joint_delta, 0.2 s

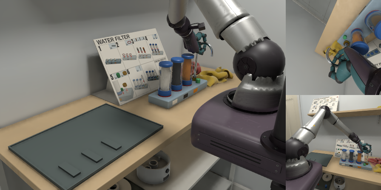R joints 10 47 -35 86 -34 37 -91, 446 -472 226, -11 -99 -7, -5 8 -100, 4, tips 17 32 106, 19 57 109, 6 45 62, -10 43 56, -22 42 51. Torso joints 754. Base. Camera -124 648 484, 60 -70 -39, -76 -65 0

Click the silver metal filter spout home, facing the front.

R482489496512497508508519t499488501i498516498m500499506r500498504l500499504
